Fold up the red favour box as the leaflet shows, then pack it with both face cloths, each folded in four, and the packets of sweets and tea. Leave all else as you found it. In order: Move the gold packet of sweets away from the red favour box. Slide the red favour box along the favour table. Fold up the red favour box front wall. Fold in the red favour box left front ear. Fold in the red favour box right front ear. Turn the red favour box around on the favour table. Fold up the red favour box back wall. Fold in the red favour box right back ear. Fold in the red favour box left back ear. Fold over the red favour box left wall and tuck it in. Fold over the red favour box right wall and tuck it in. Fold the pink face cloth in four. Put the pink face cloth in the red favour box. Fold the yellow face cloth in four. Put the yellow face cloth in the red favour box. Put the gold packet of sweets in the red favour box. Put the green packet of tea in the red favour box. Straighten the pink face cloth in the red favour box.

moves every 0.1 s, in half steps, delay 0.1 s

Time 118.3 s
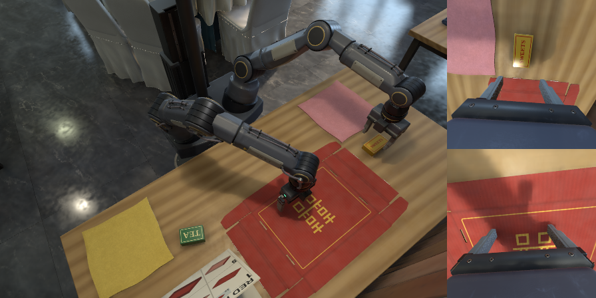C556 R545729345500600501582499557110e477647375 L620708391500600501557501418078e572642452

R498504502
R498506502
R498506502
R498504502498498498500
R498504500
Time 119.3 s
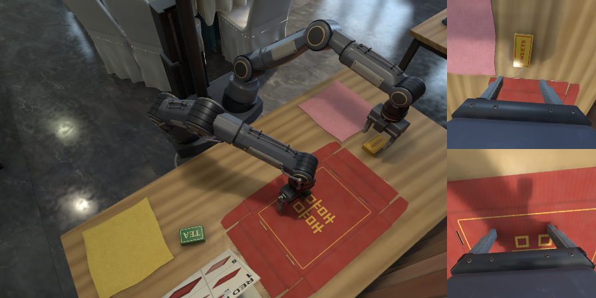C556 R545731345501600500582499558110e477647375 L620708391500600501557501418078e572642452

hold
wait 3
R498500500
R498502500500502502500
R498504500
R498506500
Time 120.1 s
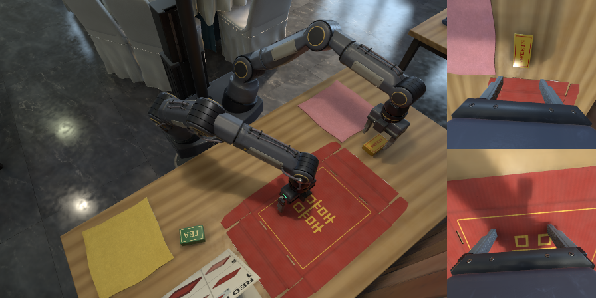C556 R546731345500600500582500557110e478647375 L620708391500600501557501418078e572642452

R498504500500500500500
hold
R492504505
R487502513
R478502522
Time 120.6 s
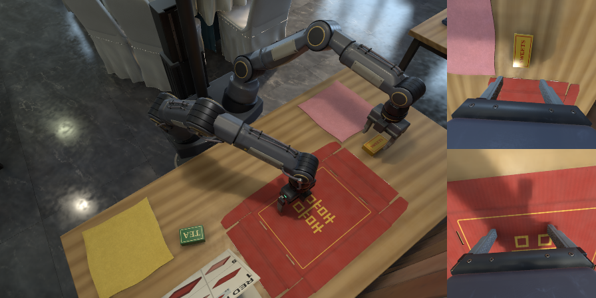C556 R545731346501600500582499557110e477647375 L621708391500600501557501418078e572642452

R474502528
R471502531
R471502533
R471502531
R471502531
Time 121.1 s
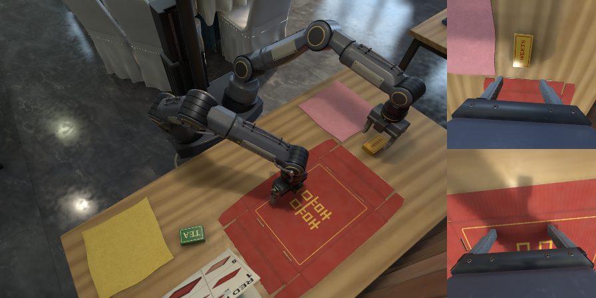C556 R540731353501600500582499557110e473641377 L620708391500600501557501418078e572642452

R473502531
R473502531
R473502531
R471502531
R471502533
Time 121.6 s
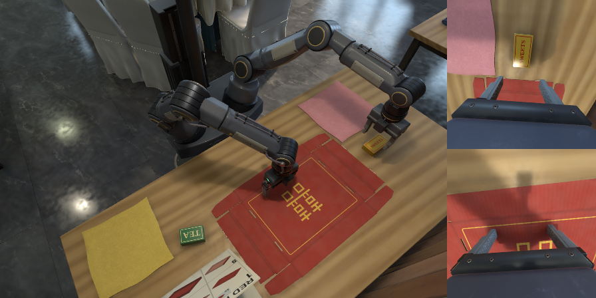C556 R533731360501600500582499557110e468635380 L620708391500600501557501418078e572642452

R471502533
R473502531
R471502531
R471502531
R473502531
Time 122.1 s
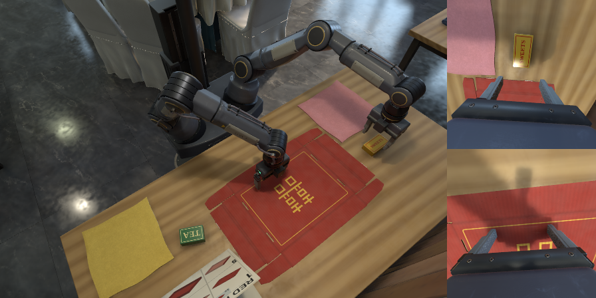C556 R527731368501600500582499557110e463630383 L620708391500600501557501418078e572642452

R473502531
R471502531
R471502531
R473502533
R473502533
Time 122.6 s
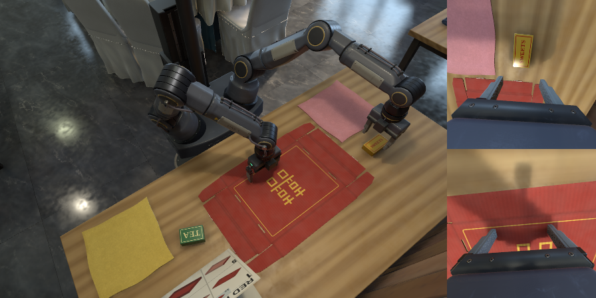C556 R521731375501600500582499557110e459626387 L620708391500600501557501418078e572642452

R473502531
R472502529
R473500531
R476500526
R482500520
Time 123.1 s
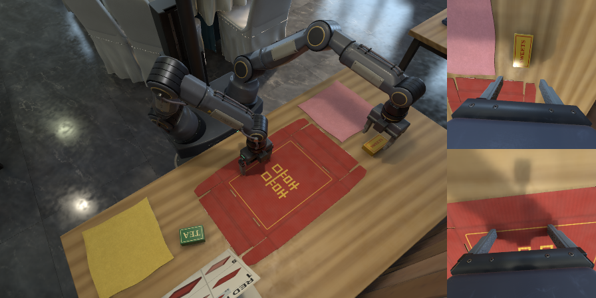C556 R514731383501600500582499557110e455623390 L620708391500600501557501418078e572642452

R489500511
hold
hold
R502500502 L481500486
R504498502 L461504469502500500500
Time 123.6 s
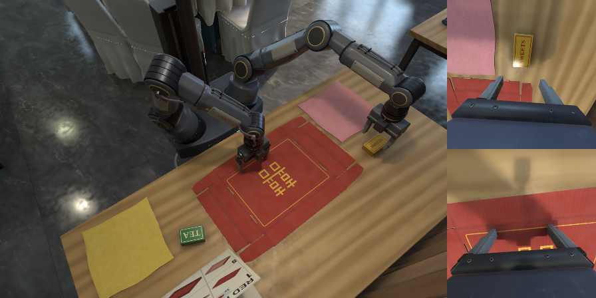C556 R512731385500600500582499557110e453622391 L620708391500600501557501418078e572642452

R508494499 L441510449502500502500
R510492499 L432514438502498502500
R510490501 L428514436502498502500
R512490501 L428512438504500502504
R514492501 L430510438
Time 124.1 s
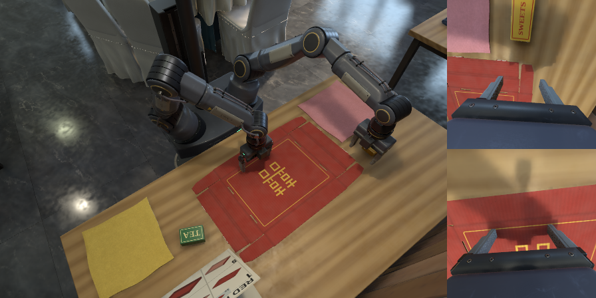C556 R515730385500600500582500557110e454622391 L605711377498600503557503418078e568643445

R514496501 L432510434502500502500
R516496501 L427512430502498504497
R516498501 L425512430
R516498501 L426514436502500502500
R516498501 L429520442502500502500
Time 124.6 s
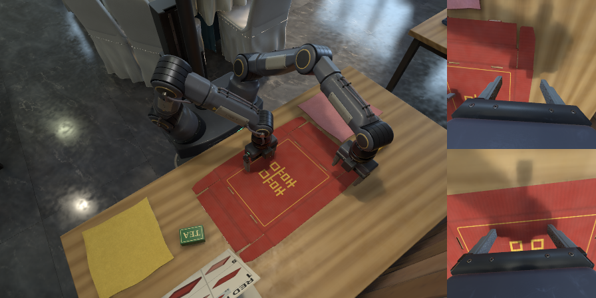C556 R519729385500600500582500557110e457623391 L587714360496600506558507419080e561648431

R516500501 L444528457
R518502502 L455536468
R516504501 L464540479500500500500
R514504501 L467542485
R510504499 L473534486
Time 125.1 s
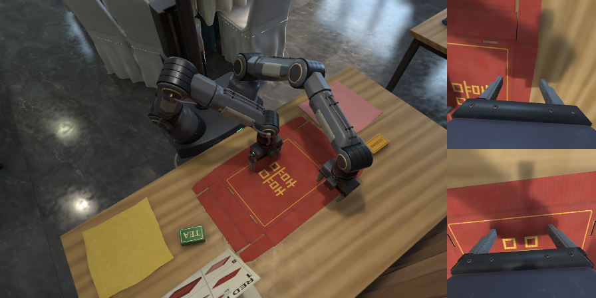C556 R524730385500600500582500557110e461624391 L574723350496600507558508419079e556654422

R506502501 L481524488
L489514493
R500500502
hold
hold
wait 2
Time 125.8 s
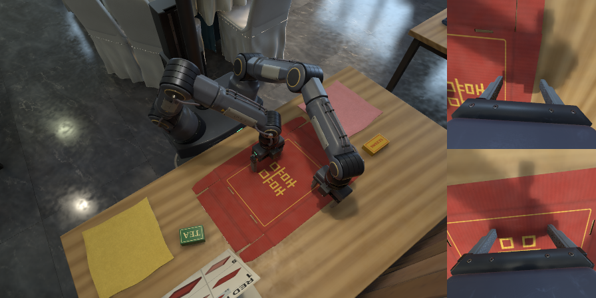C556 R525730385500600500582500557110e462625391 L571728348496600507558508419079e554657419

hold
R500500502 L500498504
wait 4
R498504500
R498510500
R498514502
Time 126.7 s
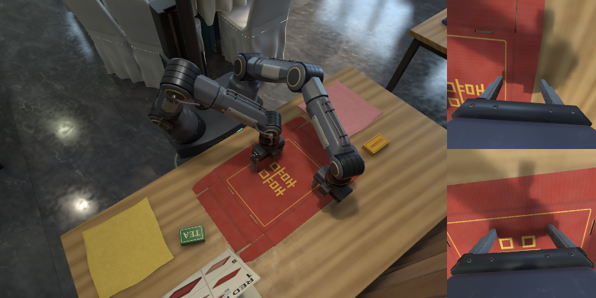C556 R525731385500600500582500557110e463625391 L571728348496600507558508419079e554656420

R498516502
hold
R498518502
hold
R498516502
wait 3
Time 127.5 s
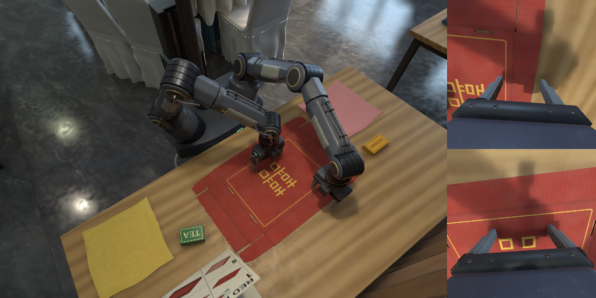C556 R525731385501600500582499557110e463626391 L571728348496600507558508419079e554657419

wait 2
L500500500
hold
L500502500
L502504502
L502506502
L500506502
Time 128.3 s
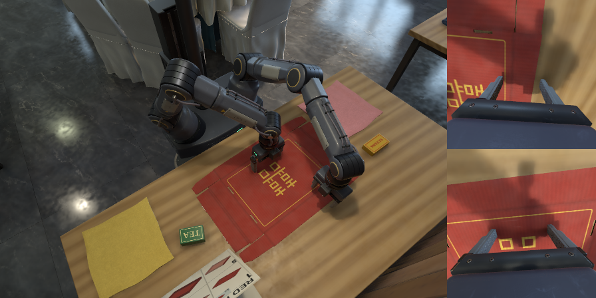C556 R525731385501600500582499557110e463626391 L572729348496600507558508419079e554657419

L498506500
L498506500
L500506500
L500506502
L500506502
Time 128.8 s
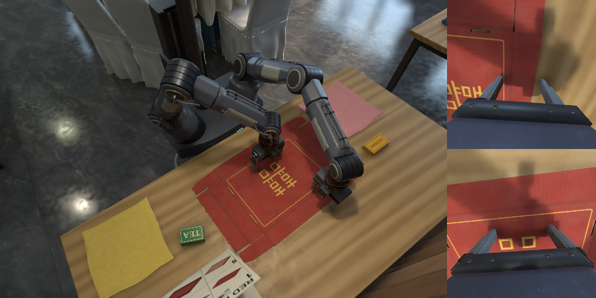C556 R525731385501600500582499557110e463626391 L572730348496600507558508419079e555658419

L498506502
L500498502
hold
hold
L498500500
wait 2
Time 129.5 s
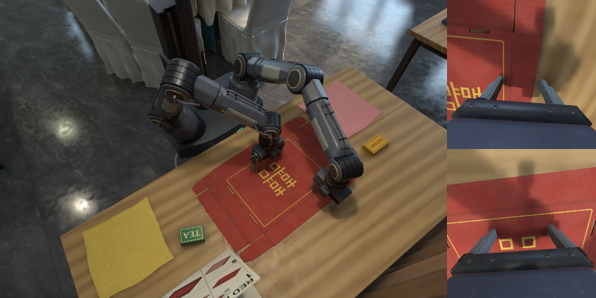C556 R525731385501600500582499557110e463626391 L572731348496600507558508419079e555658419

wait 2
L498500502
L496500504
L495500507
L495500509
L495500509
hold
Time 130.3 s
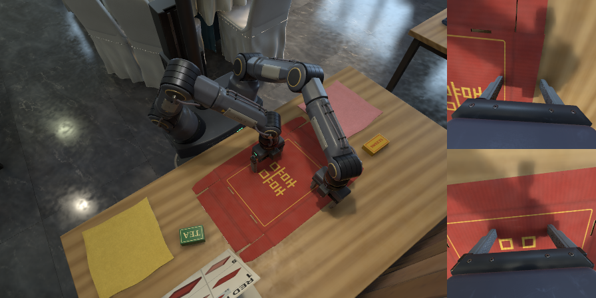C556 R525731385501600500582499557110e463626391 L571731349496600507558508419079e555657420

L497500506
L497500506
L495500509
L495500507
L495500507
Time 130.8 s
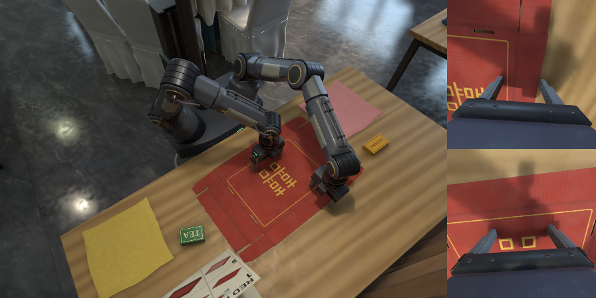C556 R525731385501600500582499557110e463626391 L570731350496600506558508419079e555655421

L495500507
hold
L495500507
hold
hold
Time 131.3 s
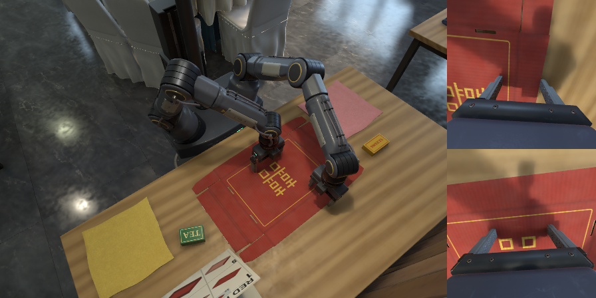C556 R525731385501600500582499557110e463626391 L570731351496600506558507419080e555654422

L495496507
L495494507
L495490507
L495488507
L495486507
L493486507
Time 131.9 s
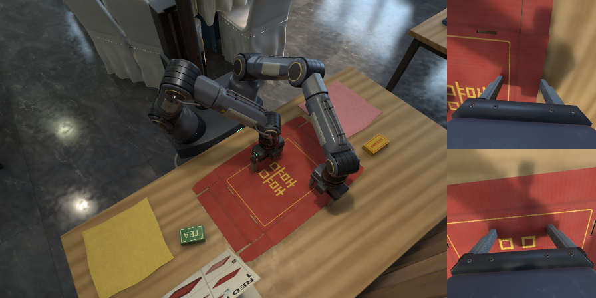C556 R525731385500600500582499557110e463626391 L570730351496600506558507419080e555653422

L496486502
L498486504
L498486504
L497486506
L495486507
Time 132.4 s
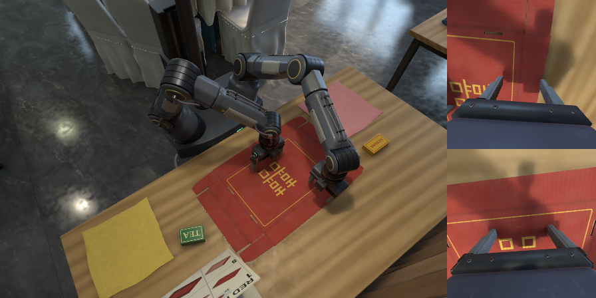C556 R525731385501600500582499557110e463626391 L569727352496600507558508419079e555652423

L497488508
L497488508
L495488509
hold
hold
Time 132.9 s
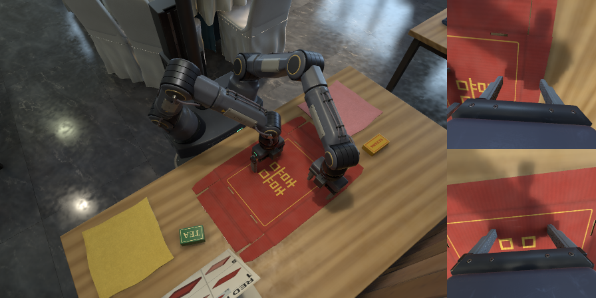C556 R525731385501600500582499557110e463626391 L568723354496600507558508419079e555649425

hold
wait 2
L500504498500500500511
L500508496500500500527
L499514494498500498500
L499514494498500498531
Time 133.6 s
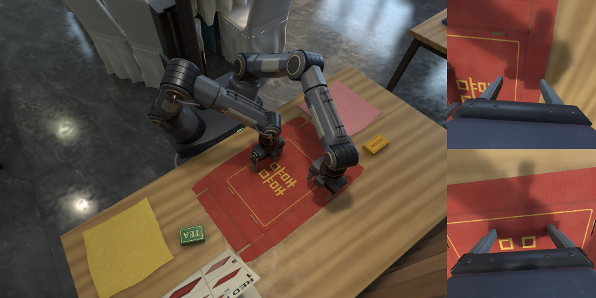C556 R525731385501600500582499557110e463626391 L568724353496600507558508419079e554649424

L499514494
L500514496
L500514498
L500512500
L500508500
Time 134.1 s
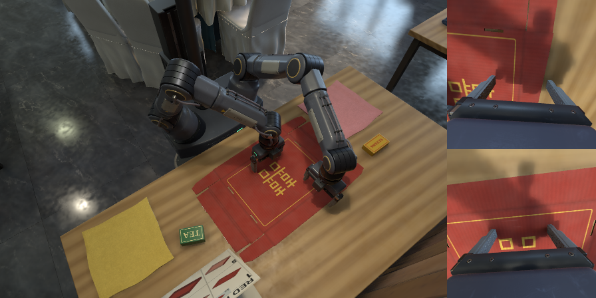C556 R525731385501600500582499557110e463626391 L568728352496600506558507419110e554651423

L500504500
L500502500
hold
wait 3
L498500502
L498502502
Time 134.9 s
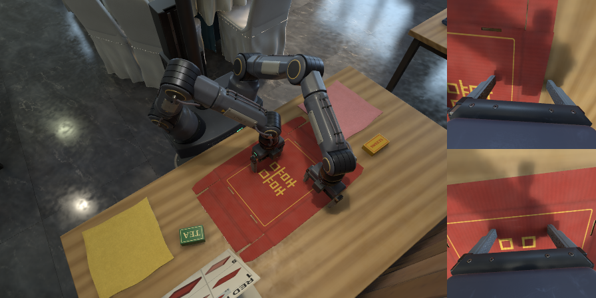C556 R525731385501600500582499557110e463626391 L568729352496600506558507419110e555652423

L500506502
L500506500
L500506500
L498504500
hold
